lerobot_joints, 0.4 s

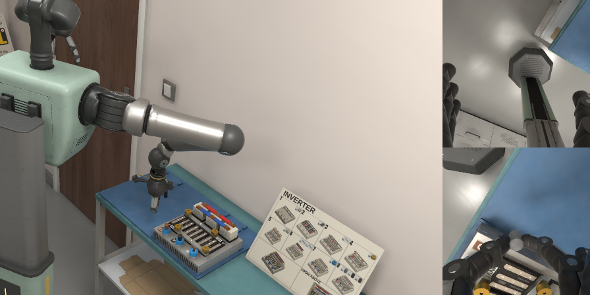R joints 72 72 -112 134 -58 -35 129, 301 -295 108, 10 2 -99, 97 24 10, 9, tips 0 -14 144, 23 87 141, 0 12 146, -23 77 145. L joints 150 37 -119 113 -84 46 -114, 438 210 547, 0 0 -100, 0 -100 0, 126, tips 0 76 145, 23 -74 147, 0 -74 147, -23 -74 147. Torso joints 920. Base. Camera -1084 -878 1239, 84 22 -49, 33 -93 14
{"right_j1.pos": 71.9, "right_j2.pos": 72.0, "right_j3.pos": -112.4, "right_j4.pos": 134.2, "right_j5.pos": -57.8, "right_j6.pos": -34.6, "right_j7.pos": 128.9, "right_grip.pos": 7, "right_thumb_x.pos": 0.0, "right_thumb_y.pos": -14.4, "right_thumb_z.pos": 144.0, "right_index_x.pos": 23.0, "right_index_y.pos": 87.0, "right_index_z.pos": 141.3, "right_middle_x.pos": 0.0, "right_middle_y.pos": 12.1, "right_middle_z.pos": 145.9, "right_ring_x.pos": -23.0, "right_ring_y.pos": 77.4, "right_ring_z.pos": 145.2, "left_j1.pos": 150.0, "left_j2.pos": 37.2, "left_j3.pos": -118.9, "left_j4.pos": 112.9, "left_j5.pos": -84.3, "left_j6.pos": 46.0, "left_j7.pos": -114.2, "left_grip.pos": 100, "left_thumb_x.pos": 0.0, "left_thumb_y.pos": 75.7, "left_thumb_z.pos": 144.9, "left_index_x.pos": 23.0, "left_index_y.pos": -74.1, "left_index_z.pos": 146.5, "left_middle_x.pos": 0.0, "left_middle_y.pos": -74.1, "left_middle_z.pos": 146.5, "left_ring_x.pos": -23.0, "left_ring_y.pos": -74.1, "left_ring_z.pos": 146.5, "t1.pos": 920.4, "forward.pos": 0.0, "left.pos": 0.0, "turn_left.pos": 0.0}

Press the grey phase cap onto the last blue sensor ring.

{"right_j1.pos": 72.7, "right_j2.pos": 88.6, "right_j3.pos": -111.1, "right_j4.pos": 138.4, "right_j5.pos": -56.8, "right_j6.pos": -30.8, "right_j7.pos": 116.1, "right_grip.pos": 0, "right_thumb_x.pos": 0.0, "right_thumb_y.pos": 2.7, "right_thumb_z.pos": 136.1, "right_index_x.pos": 23.0, "right_index_y.pos": 86.9, "right_index_z.pos": 141.4, "right_middle_x.pos": 0.0, "right_middle_y.pos": -14.4, "right_middle_z.pos": 132.4, "right_ring_x.pos": -23.0, "right_ring_y.pos": 78.1, "right_ring_z.pos": 144.8, "left_j1.pos": 150.0, "left_j2.pos": 37.3, "left_j3.pos": -118.9, "left_j4.pos": 113.0, "left_j5.pos": -84.3, "left_j6.pos": 46.0, "left_j7.pos": -114.2, "left_grip.pos": 100, "left_thumb_x.pos": 0.0, "left_thumb_y.pos": 75.7, "left_thumb_z.pos": 144.9, "left_index_x.pos": 23.0, "left_index_y.pos": -74.1, "left_index_z.pos": 146.5, "left_middle_x.pos": 0.0, "left_middle_y.pos": -74.1, "left_middle_z.pos": 146.5, "left_ring_x.pos": -23.0, "left_ring_y.pos": -74.1, "left_ring_z.pos": 146.5, "t1.pos": 920.4, "forward.pos": 0.0, "left.pos": 0.0, "turn_left.pos": 0.0}
